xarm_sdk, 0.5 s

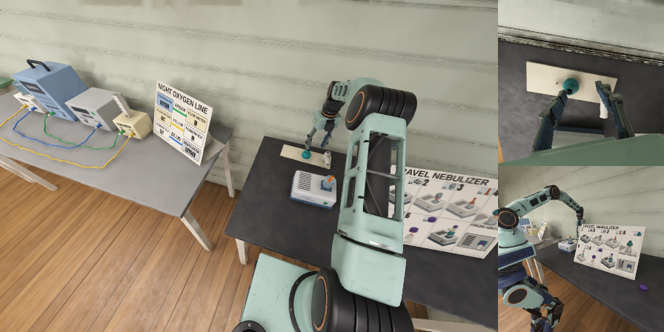R 686 42 87, 0 0 -100, 41 -91 0, 68. Base. Camera -9 159 708, 58 20 -79, 32 -95 0
arm.set_servo_cartesian([686.1, 42.0, 87.2, -179.9, 0.1, 23.9])
arm.set_gripper_position(417)
base.move(0.0, 0.0, 0.0)

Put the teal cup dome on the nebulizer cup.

arm.set_servo_cartesian([676.8, 62.3, 73.4, -179.9, 0.2, 28.0])
base.move(0.0, -0.2, 0.0)
